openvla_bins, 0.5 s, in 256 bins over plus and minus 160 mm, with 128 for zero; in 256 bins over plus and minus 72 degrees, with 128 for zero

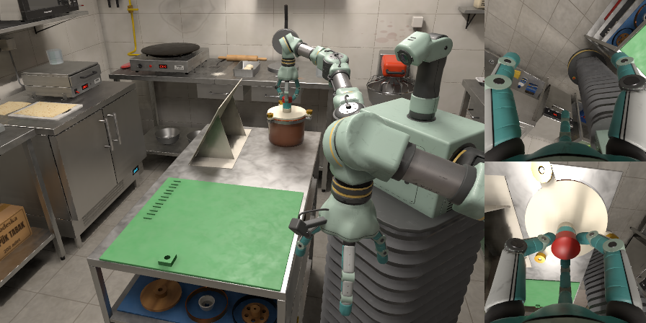R 202 -285 1774, 2 89 45, 77 28 -58, 38, tips 0 -26 146, 23 14 145, -25 14 146. L 170 184 667, 3 89 46, -77 -27 57, 142, tips 0 82 146, 71 -41 147, -71 -41 147. Base. Camera 779, -3 -89 -46

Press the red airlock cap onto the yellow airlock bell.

128 127 127 128 128 128 88 128 104 136 153 144 140 102 144 141 128 128 128 128 128 128 255 128 128 128 128 128 128 128 128 128 128 128 128
